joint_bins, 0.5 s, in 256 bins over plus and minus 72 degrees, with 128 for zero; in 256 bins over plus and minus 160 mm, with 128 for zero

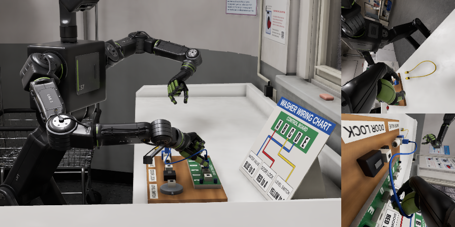R joints 53 38 -57 77 109 -47 -122, 604 -107 930, 71 34 -61, -42 91 2, 5, tips 15 32 124, 16 59 125, 7 45 63, -10 43 56, -22 41 51. L joints 34 98 -44 103 144 -84 -148, 319 372 1023, 40 -41 -82, 72 70 0, 17, tips 15 -24 125, 15 -70 126, 7 -43 74, -10 -40 66, -22 -39 59. Torso joints 453. Base. Camera 1174 -1719 1478, -39 90 -22, 92 40 0

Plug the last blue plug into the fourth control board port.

128 128 128 128 128 128 128 0 130 144 117 132 113 116 128 128 128 128 128 128 128 128 128 128 128 128 128 128 128 128 46 128 128 128 128 128 128 128 128 128 128 128 128 128 128 128 128 128 128 128
